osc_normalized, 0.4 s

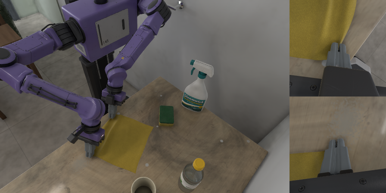R 498 -441 18, 18 -38 -91, -90 -43 0, 2. L 413 -263 18, 18 -38 -91, -90 -43 0, 2. Camera 867 -504 755, -45 45 -77, 70 72 1

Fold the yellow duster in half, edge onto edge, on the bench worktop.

[-0.024, -0.010, 0.218, 0.000, 0.000, 0.000, 1.00, -0.026, -0.008, 0.216, 0.000, 0.000, 0.000, 1.00]
